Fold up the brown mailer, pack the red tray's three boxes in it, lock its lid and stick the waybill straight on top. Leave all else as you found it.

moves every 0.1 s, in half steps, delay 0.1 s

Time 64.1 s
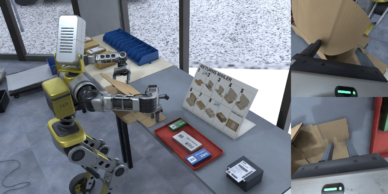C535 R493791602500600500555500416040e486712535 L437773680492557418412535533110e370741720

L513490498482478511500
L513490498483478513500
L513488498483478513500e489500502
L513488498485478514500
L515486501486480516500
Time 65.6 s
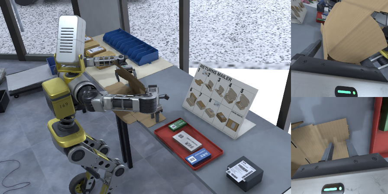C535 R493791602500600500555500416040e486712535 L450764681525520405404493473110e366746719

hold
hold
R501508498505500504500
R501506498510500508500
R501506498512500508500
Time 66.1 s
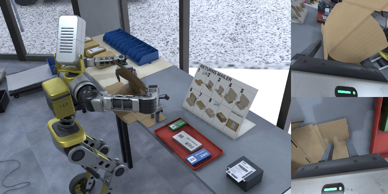C535 R493791602499600502555503416040e486712534 L451764681525520405404492473110e367746719

R500506500512500508500
R500504500512500508500
R501504498512500508500
hold
hold
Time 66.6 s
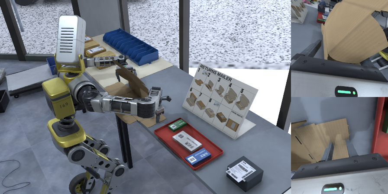C535 R493790602492599512555515417039e484713528 L451764681525520405404492473110e367746719

hold
R501506496 L480500521
R504504495 L460500543
R505502491 L452500554500498500500
R505500491 L453500552
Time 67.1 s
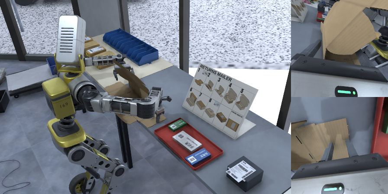C535 R493790602492599512555515417039e484714528 L445764687525520405404492473110e363745720

R505500491 L454500550
R504498493502500501500 L453500552
L453500552e477484505
R501498498 L457500547
L473500529
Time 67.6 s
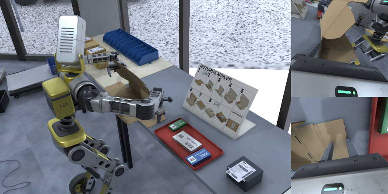C535 R494790600491599513554516418040e483714526 L432764701526520406404492472110e355742721

L490500509
hold
hold
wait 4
R500496500 L500496500
R500484500e501482503 L500484500e502482501
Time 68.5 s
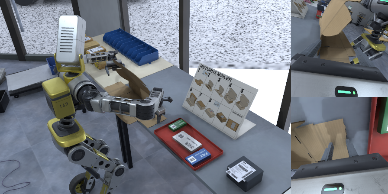C535 R494790600492599513554516418040e483713526 L430764704526520405404492472110e353741721

R500468500e501464503 L500468500e502466501
R500454500e501454503 L500454500e500454500
R500448500e500452500 L501448498e499452502
R500448500e500454500 L500446500e499452502
R498452499e500456500 L500452500e500456500
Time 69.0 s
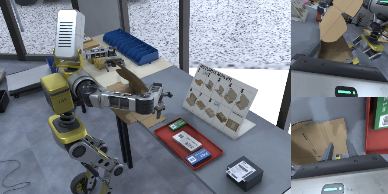C535 R494780600492599513554516418040e483704526 L430754703526520405404492472110e353732721

R498456499e500456500 L500456500e500456500
R500458500e499456502 L498458499e500456500
R502464501e501458503 L500464500e503458499
R500478500e503468505 L500478500e504468499
L500494500
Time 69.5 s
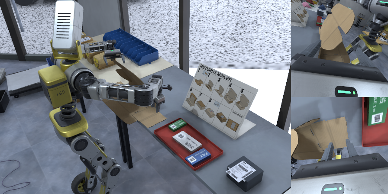C535 R494768600492599513554516418040e483692526 L430742704526520405404492472110e353720721

R500500500
hold
hold
hold
R491506497499510497505 L492506491503490509497
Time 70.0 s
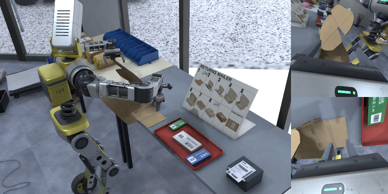C535 R494767600492599513554516418040e483691526 L430741703526520405404492472110e353719721

R483514494499518497511 L485516482506478521500
R478516490499522496500 L480518478508472526500
R480516489497524495505 L480518478509472524497
R482518492497522495500 L481520481509472524500
R482518492499522496506 L479520480506472525497
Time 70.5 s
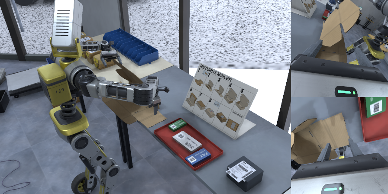C535 R490771598497599513541513410056e482692524 L426745699538530413414478455104e340714721

R480516491499522496500 L479520480506472525500
R479516489497522495505 L479520482509472524497
R480516491497522495500 L479520482509472524500
R480518491499522496505 L479520482509472524497
R478518490499522496500 L479520482507474523500
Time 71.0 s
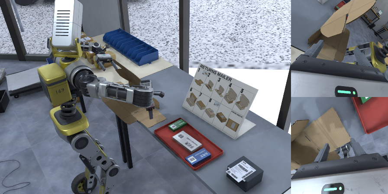C535 R485775596504599511523510403067e482693523 L421750694551547428436465432098e326704719

R480516489499522496506 L479518482506474525497
R480516491497522495500 L479518482508472526500
R480516491497522495503 L477520482509472524497
R478512497501522496500 L474520483507472523500
R478508503505522497503 L476520483506472525497
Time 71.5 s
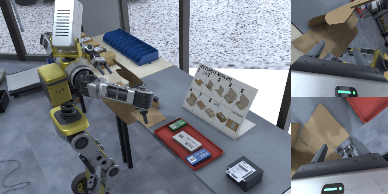C535 R479780593510599508502508400081e482696523 L415756689555564446464459416089e318695715

R476506509507522498500 L477518482508472526500
R475504513509520499500e504504512 L477518482508472526497
R473500516509520497500 L478522478506472525500
R475500517509520497505 L488528473506474525497
R475502517509520499500 L508536458508474526500
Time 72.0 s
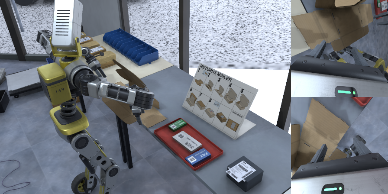C535 R473781596515598513483515403084e483698525 L409761684550579464497460408083e315691714

R477502518509520499500 L529540446509472524497
R475500517509520497500 L539544439509470524500
R475500517509520497505 L542546438509470524497e616628514
R475502517509520497500 L541544436509470524500
R476502515509520497503 L541544436509472524497
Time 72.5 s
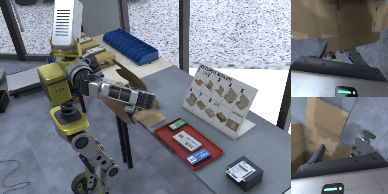C535 R466781600520596518465524409094e484703530 L415772669537591481528470409074e335716719

R476500515511520498500 L539544433508472526500
R476502515511520499500e506518527 L539544435507472523497
R474502514509520499500 L542532463506482515500
R476500515509520497505 L545516498503494505497e547508484
R476500515509520497500 L549508519
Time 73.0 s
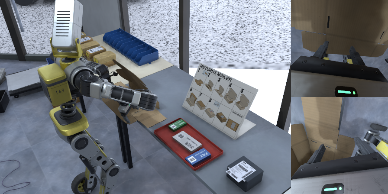C535 R459782604526594522449532420097e486709537 L426783654521598495554484417068e366740709

R476502515509520499500 L551510519498500499497
R476502515509520499500 L549510517
R474500514509522497505 L549508517500500500497
R473498516509522497500 L549508519
R476500515509520497500 L548508520500502500497
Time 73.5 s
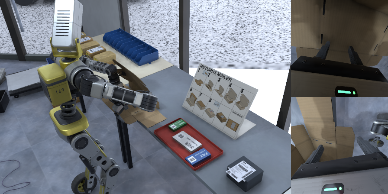C535 R453782608532591524436540435107e486717546 L440786659520598495554485418059e374739708

R478502516509520497500 L548510520
R478504516509520497503 L547510518501500498497
R485512520507514498500 L532514513
R494524523504508499500 L511516504500500500497
R504534527 L500518500
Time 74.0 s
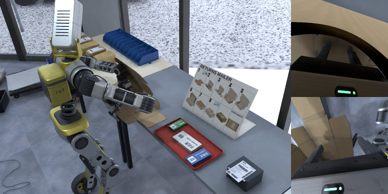C535 R447783613539588526427547451110e483727556 L451789663520598495554485417053e380739705

R508536526 L498518499500500500497
R507524517 L498520499
R502510507 L499518497498500499497
L499518497
L499518496496500499497
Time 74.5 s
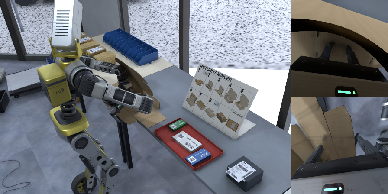C535 R448790618540588526426547452110e481730559 L451790664520598496554486417045e380739705

hold
L502518494496500499497
hold
L502518494496500499497
hold
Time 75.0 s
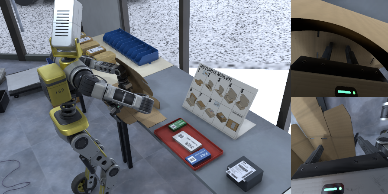C535 R447790618539588526426547452110e481730559 L451790664519598496554486417040e380739705

L500516494496500499497
hold
R502500501 L500516494496500499497
hold
L501516492496500499497
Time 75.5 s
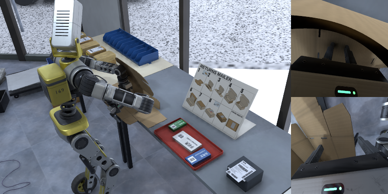C535 R448790618539588526426547452110e481730559 L451790664519598497554487417033e380739705

hold
L501516492495502496497
hold
L500516494496500499497
hold
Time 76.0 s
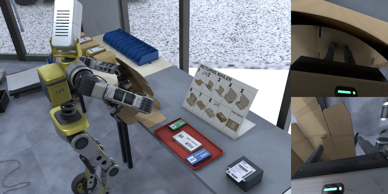C535 R448790618539588526426547452110e481730559 L451790664520598496554485417028e380739705

L500516494496500499497
hold
L500516494498500499497
hold
L500514494496500501497
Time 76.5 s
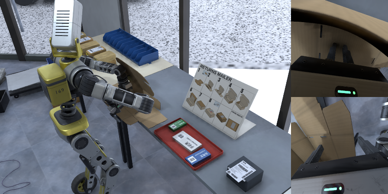C535 R448790618539588526426547452110e481730559 L451791664520598496554486417021e380739705

hold
R502500501 L500514494496500499497
R507498504
R512494508 L500514494498500499497
R513486506
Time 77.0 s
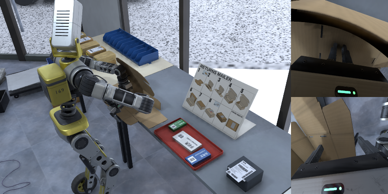C535 R448789618539588526426547452110e481730559 L451791664520598496554485417017e380739705

R507480504499500502500 L500514494498500499497
R505476504
R507474504 L500514494498500499497
R508474507499500502500
R509474510 L497514495497500501497
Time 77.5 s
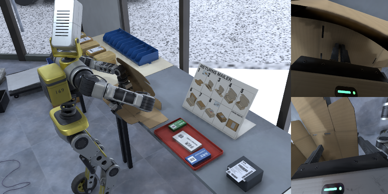C535 R450784619538589525426546451110e483727559 L452791664520598496554485417008e380740705

R513474511
R513478506
R514480509499500502500
R514480509
R518482510
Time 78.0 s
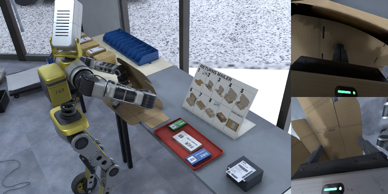C535 R453778621537589525425545451110e485723559 L452791664520598496554485417001e380740705

R518484510499500502500
R519490513496500505500
R519494513493500508496
R519496513492500512500
R517498512491500514485
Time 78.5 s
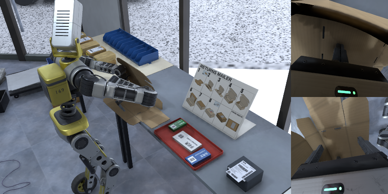C535 R457774624534591522424540450106e486718558 L452791664520598496554485417000e380740705

R518500510490500516500
R516504510490500518485
R516510510489500520500
R516512510487500519486
R514514509488500517500e503492509
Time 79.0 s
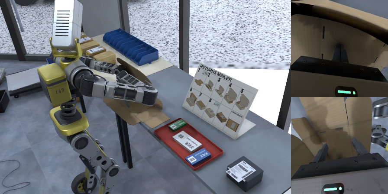C535 R462775627519597513419523447076e487716558 L452791664520598496554485417000e380740705

R514516509491500514497
R516516510494500511500
R516514510496500507500
R517514512496500505500
R517516512
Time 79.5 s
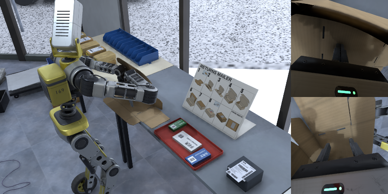C535 R466779630508600505417509445059e487715560 L452791664520598496554485417001e380740705

R511512506499500502500
R504506501
R502500501
hold
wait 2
R478502484508500488514
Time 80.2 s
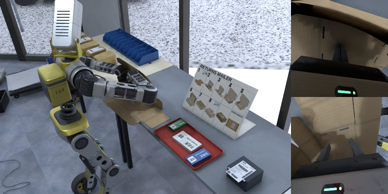C535 R468781631506600504417507445059e487716561 L452791664520598496554485417000e380740705

R456504468515498475527
R446506459518496472500
R446506459520496473514
R446504459520498473500
R450504462518498472509
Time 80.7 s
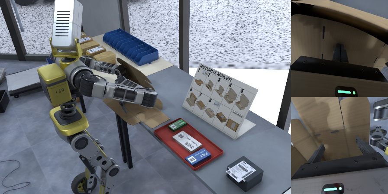C535 R458782623525595517421530446100e486720556 L452791664520598496554485417000e380740705

R459510471517496476500
R472520482513498481500e490522518
R498538499508498488500e501494528
R519550513e509478530
R520538511
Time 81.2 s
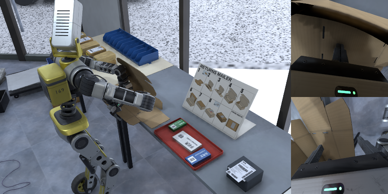C535 R449786617542586530431552450109e483726559 L452791664520598496554485417000e380739705

hold
hold
hold
R506500506
R511496510
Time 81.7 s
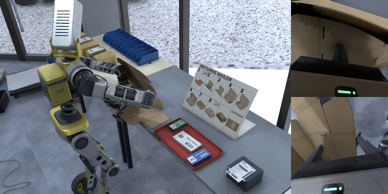C535 R451791619542585530431552450109e484724561 L452791664520598496554485417000e380740705

R510488508499500502500
R506480502
R506478502497500501500
R507478504
R506478506499500502500 L496512494
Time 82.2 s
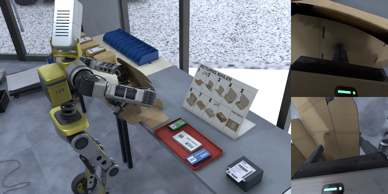C535 R453787620541586530430551449110e485721561 L452791664520598496554485417000e380740705

R508476507e508478503
R509476510499500502500
R509476511 L496512494497502501500
R510478514501502503500
R513480513
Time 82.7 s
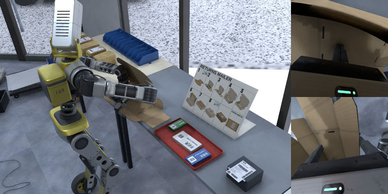C535 R455782621540587528430549448110e487716561 L452791664521598496554485417000e380740705

R516482516
R516482516501500503500 L493512496
R518482517499502502500
R516484516499502502500
R511492512
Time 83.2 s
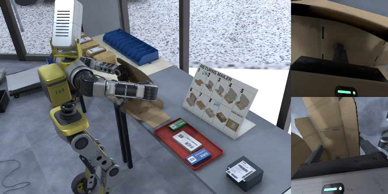C535 R458777623538589527429546448110e488712560 L452791664521598495554484417000e380740705

hold
hold
L495516496
R505498504 L495518496
R501494503497500508500
R499488502493498515500
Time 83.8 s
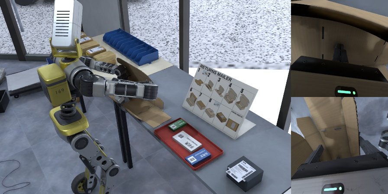C535 R459776624537589526428545447110e488711560 L452791664521598495554484417000e380740705

R504490506490498516500
R513494511489500513500
R519498513489502513500 L494518498
R518500515491502514493
R520502515491500514500
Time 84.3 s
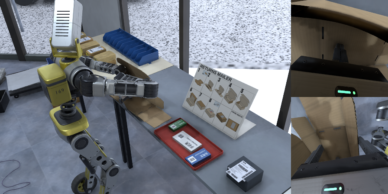C535 R461774626524596517423529443109e489707559 L452791664521598495554484417000e380740705

R520502515491500514486
R520504515489500515500
R518508515489500515485
R518512515489502515500
R516514514489502513484
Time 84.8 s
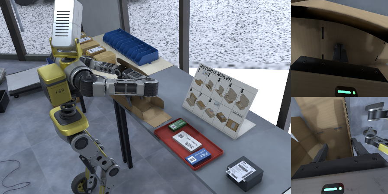C535 R464775629509599507420512441075e489705561 L452791664521598495554484417000e380740705

R516514514
R517514512499500502500
R519516513
R519518513
R519518513
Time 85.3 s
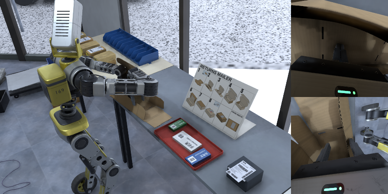C535 R468778632504600503420505441060e489707563 L452791664521598495554484417000e380740705

R517518512e499500510
R513514506
hold
hold
hold
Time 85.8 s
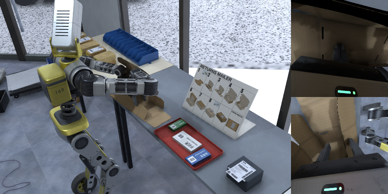C535 R471780634504600503420505441060e489707565 L452791664521598495554484417000e380740705

R505508504
R509510505
R507510504
hold
hold
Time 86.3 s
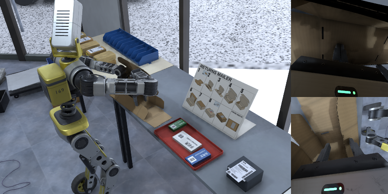C535 R472781634504600503420505441060e489707565 L452791664521598495554484417000e380740705

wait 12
R489494484497498501500
R473482468496496505500
R467478459496496505500
R470480458495498503500
R470484456497498503500
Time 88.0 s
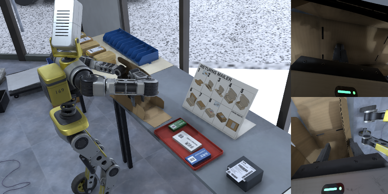C535 R467778629501600502421502439060e489706562 L452791664521598495554484417000e380740705

R473486455
R481482456
R489478458
R494474460
R497476459
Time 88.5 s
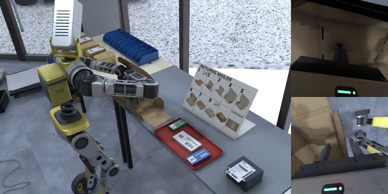C535 R461773617500600501421500438059e490703552 L452791664521598495554484417000e380740705

R494484454
R492494449
R489500446
R486502447
R486502447
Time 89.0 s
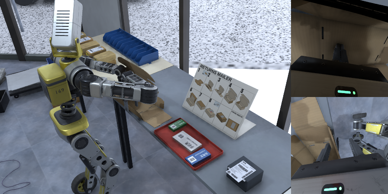C535 R459769604500600501421500438059e487701539 L452791664521598495554484417000e380740705

R488502449
R491502470
R497502491
hold
R502500501
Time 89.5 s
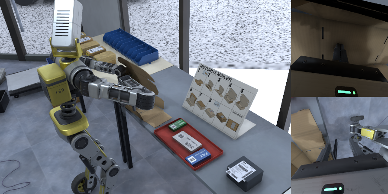C535 R456769594500600500421500438059e484701529 L452791664521598495554484417000e380740705

R502504501500500500505
R501522498e501504504
R497544497500500500505 Le500502500
R497552497
R497554497500500500505
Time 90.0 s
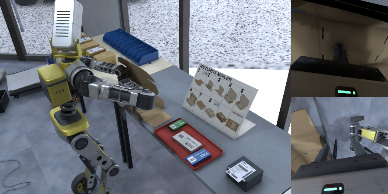C535 R456775593500600500421500438069e484702529 L452791664521598495554484417000e380740705

R497556497 L494518498
R498552499
R507532504
R517510512
R523500518
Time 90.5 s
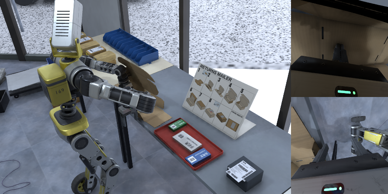C535 R456787593500600500421500438074e484708531 L452791664521598495554484417000e380739705

R523500518
R523500518
R523498518
R523500518
R523500518
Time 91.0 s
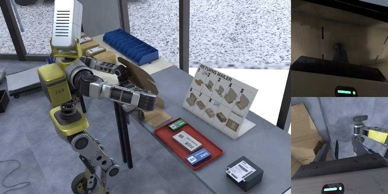C535 R462786598500600500421500438074e485708534 L452791664521598495554484417000e380739705

R520500522
R520500523
R517500525
R513500525
R507502528
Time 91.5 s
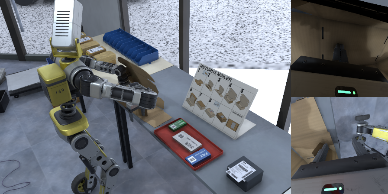C535 R466786604500600500421500438074e487708538 L452791664521598495554484417000e380739705

R505502529
R503500528
R499500527
R495500528
R491502527
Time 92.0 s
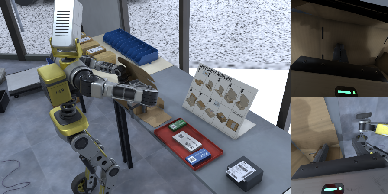C535 R467786611500600500421500438074e488709545 L452791664521598495554484417000e380739705

R489502526
R487500525
R485500525
R484500522500500500493e502498530
R487502519
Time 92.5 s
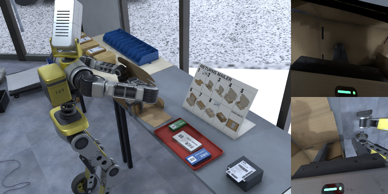C535 R463786618500600500421500439067e489710554 L452791664521598495554484417000e380739705

R492502516500498500493
R493502515
R494502513
hold
R499500504
